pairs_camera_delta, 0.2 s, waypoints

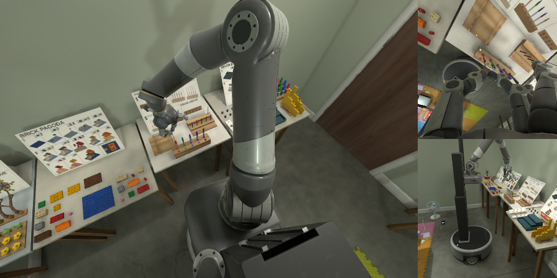R -195 -45 827, 2 42 91, 47 -80 37, 0, tips 0 -12 176, 30 100 174, 0 10 178, -30 100 173. Base. Head -20 58. Camera 1720, 0 -53 -85

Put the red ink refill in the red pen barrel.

position x=+1 y=+1 z=+1 thumb thumb_x=+0 thumb_y=+5 thumb_z=-2 index index_x=+0 index_y=+0 index_z=+0 middle middle_x=+0 middle_y=-7 middle_z=-3 ring ring_x=+0 ring_y=+1 ring_z=+0 | base forward=+0 left=+0 turn_left=+0.0
